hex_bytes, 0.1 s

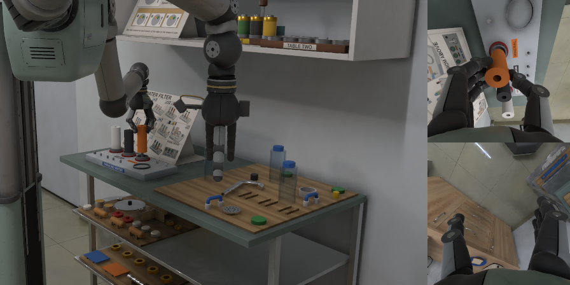R 19 293 1034, 0 100 0, 4 0 100, 126, tips 0 -75 145, 23 74 147, 0 74 147, -23 74 147. L -288 453 2088, 2 100 1, -85 2 -52, 33, tips 0 24 145, 23 -19 146, 0 -27 147, -23 -16 145. Base. Camera 614, 1 23 97, 100 -2 0

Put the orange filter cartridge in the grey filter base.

80080080080080080000080080080080080080080080080080080080080480B812800800800DAC800800800800800800800800800800800800800800800
